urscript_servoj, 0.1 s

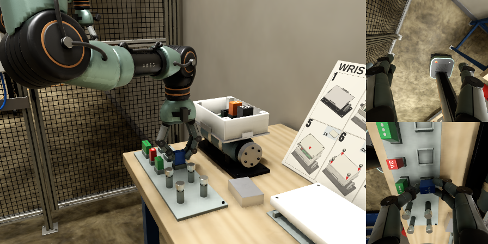R joints -14 17 100 17 -85 32, 340 -325 40, 0 0 -100, 87 -49 0, 21, tips 0 -19 145, 12 19 147, -12 18 146. L joints 28 9 87 9 -115 89, 547 297 242, 0 0 -100, 0 -100 0, 126, tips 0 75 145, 12 -74 147, -12 -74 147. Torso joints 932. Base. Camera -212 -764 384, 74 57 -34, 61 -80 -1
servoj([-0.2463, 0.2998, 1.7450, 0.2918, -1.4857, 0.5609]) # right
rq_move(213) # right
set_thumb([0.000, -0.019, 0.145]) # right
set_index([0.012, 0.019, 0.147]) # right
set_middle([-0.012, 0.018, 0.146]) # right
servoj([0.4939, 0.1639, 1.5190, 0.1604, -2.0112, 1.5616]) # left
rq_move(0) # left
set_thumb([0.000, 0.075, 0.145]) # left
set_index([0.012, -0.074, 0.147]) # left
set_middle([-0.012, -0.074, 0.147]) # left
set_torso([0.932])
set_base([0.000, 0.000, 0.0000])

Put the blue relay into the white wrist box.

rq_move(243) # right
set_thumb([0.000, 0.003, 0.134]) # right
set_index([0.012, -0.002, 0.139]) # right
set_middle([-0.012, 0.000, 0.139]) # right
set_base([0.000, 0.000, -0.0002])
